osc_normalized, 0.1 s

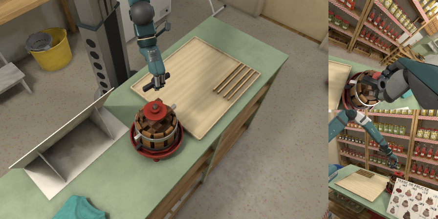R 465 -459 299, -1 2 -100, 64 -77 -2, 29, tips 15 20 124, 21 64 125, 3 65 126. Base. Camera 720 -993 992, -22 52 -83, 92 39 0

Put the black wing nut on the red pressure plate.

[0.030, -0.098, -0.012, 0.011, 0.006, -0.007, 0.69, 0.000, 0.000, 0.000, 0.000, 0.000, 0.000, 0.000, 0.000, 0.000, 0.000, 0.000, 0.000]
